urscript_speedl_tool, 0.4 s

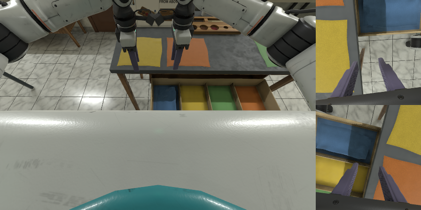R 83 387 405, 0 100 0, -8 0 100, 52. L -105 387 392, 0 100 0, 7 0 -100, 51. Base. Head 0 66. Camera 1263, 0 91 41, 100 0 0

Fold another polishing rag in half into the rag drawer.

speedl(in_tool([0.058, 0.078, 0.001, 0.00, 0.00, 0.31]), a=5) # right
rq_move(151) # right
speedl(in_tool([-0.060, -0.141, 0.001, -0.02, 0.01, 0.34]), a=5) # left
rq_move(152) # left
set_base([0.000, 0.000, 0.000])
set_head([0.00, 0.00])
